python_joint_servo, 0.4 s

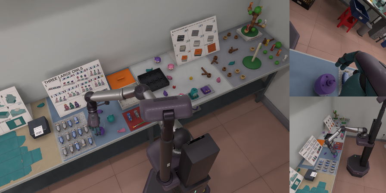R joints -10 85 67 52 -35 85 -108, 473 373 79, 0 0 -100, -94 35 0, 73, tips 15 3 124, 24 91 126, 6 91 126, -10 40 66, -21 39 60. Torso joints 681. Base. Camera -399 366 1526, 54 -22 -81, -43 -90 -5
arm.servo_j([-0.167, 1.479, 1.164, 0.907, -0.605, 1.483, -1.887])
arm.gripper.move(0.073)
arm.move_thumb(0.015, 0.003, 0.124)
arm.move_index(0.024, 0.091, 0.126)
arm.move_middle(0.006, 0.091, 0.126)
arm.move_ring(-0.010, 0.040, 0.066)
arm.move_little(-0.021, 0.039, 0.060)
torso.move(0.681)
base.move(0.000, 0.000, 0.000)

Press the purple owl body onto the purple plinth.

arm.servo_j([-0.164, 1.488, 1.159, 0.909, -0.610, 1.481, -1.901])
arm.move_thumb(0.015, 0.002, 0.124)
